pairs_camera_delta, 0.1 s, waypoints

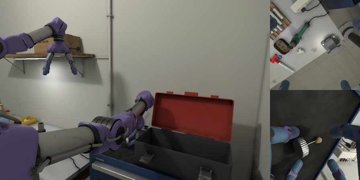R -64 281 962, -46 85 27, -59 -52 62, 93, tips 0 -57 178, 55 0 178, 0 56 178, -56 0 178. L -460 -113 1000, -1 99 15, 93 7 -35, 195, tips 0 110 179, 110 0 179, 0 -110 179, -110 0 179. Camera 1433, 1 -99 -15

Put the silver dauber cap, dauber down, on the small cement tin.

R: position x=-2 y=+6 z=+2 rotation rx=+0.3 ry=+0.3 rz=-0.1 grip=+2 thumb thumb_x=+0 thumb_y=+0 thumb_z=+1 index index_x=+2 index_y=+0 index_z=+2 middle middle_x=+0 middle_y=+2 middle_z=+2 ring ring_x=-1 ring_y=+0 ring_z=+2 | L: position x=+0 y=+0 z=+0
